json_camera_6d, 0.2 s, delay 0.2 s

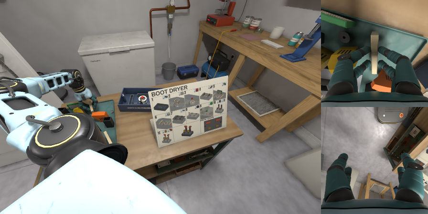R 415 198 209, 0 67 74, -74 -50 45, 112, tips 19 -66 131, 19 66 131, -19 66 131, -19 -66 131. L -442 -6 741, 0 67 74, 86 -38 34, 15, tips 18 15 131, 19 -16 131, -19 -16 131, -19 17 131. Base. Head 42 48. Camera 601, 0 -67 -74
{"right": {"position": [0.415, 0.198, 0.209], "rotation": [-0.671, 0.551, -0.496, -0.741, -0.500, 0.447], "gripper": 0.112, "thumb": [0.019, -0.066, 0.131], "index": [0.019, 0.066, 0.131], "middle": [-0.019, 0.066, 0.131], "ring": [-0.019, -0.066, 0.131]}, "left": {"position": [-0.442, -0.006, 0.741], "rotation": [-0.514, -0.638, 0.574, 0.858, -0.382, 0.344], "gripper": 0.015, "thumb": [0.018, 0.015, 0.131], "index": [0.019, -0.016, 0.131], "middle": [-0.019, -0.016, 0.131], "ring": [-0.019, 0.017, 0.131]}, "base": [0.000, 0.000, 0.000], "head": [0.734, 0.839]}

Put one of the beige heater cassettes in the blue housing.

{"right": {"position": [0.415, 0.198, 0.209], "rotation": [-0.671, 0.551, -0.496, -0.741, -0.501, 0.447], "gripper": 0.112, "thumb": [0.019, -0.066, 0.131], "index": [0.019, 0.066, 0.131], "middle": [-0.019, 0.066, 0.131], "ring": [-0.019, -0.066, 0.131]}, "left": {"position": [-0.442, -0.006, 0.741], "rotation": [-0.514, -0.638, 0.573, 0.858, -0.382, 0.344], "gripper": 0.000, "thumb": [0.018, 0.004, 0.127], "index": [0.019, -0.001, 0.126], "middle": [-0.019, -0.001, 0.126], "ring": [-0.019, 0.003, 0.126]}, "base": [0.000, 0.000, 0.000], "head": [0.734, 0.839]}
